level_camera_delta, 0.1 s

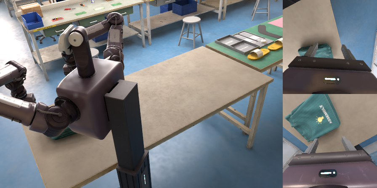R -444 804 1280, 0 100 0, 100 0 -2, 80. L -641 805 999, 0 100 1, -99 0 -15, 80. Base. Camera 1147, -4 58 81, 100 8 0

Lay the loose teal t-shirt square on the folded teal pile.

done
